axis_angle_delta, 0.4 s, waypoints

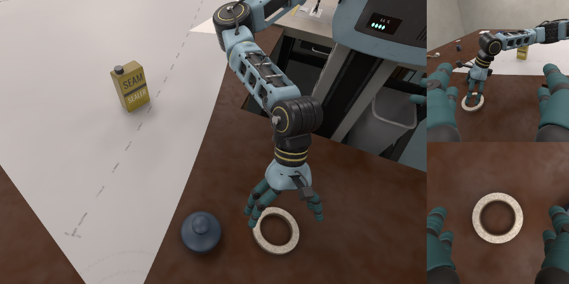R 613 -113 846, 40 24 -88, 51 -86 0, 112, tips 19 -72 127, 19 72 127, -19 72 128, -19 -72 127. L 435 51 1061, 27 -95 -13, -96 -26 -5, 112, tips 19 66 131, 19 -66 131, -19 -66 131, -19 66 131. Camera 862 -184 1363, -56 -22 -80, -41 91 4

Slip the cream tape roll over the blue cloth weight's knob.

right position: 1.9 1.2 -6.3; rotation: -0.40 -0.91 -0.08 0.2; thumb: 0.0 0.0 0.0; index: 0.0 0.0 0.0; middle: 0.0 0.0 0.0; ring: 0.0 0.0 0.0
left position: 0.0 0.0 0.0; rotation: -0.27 -0.94 -0.22 0.1
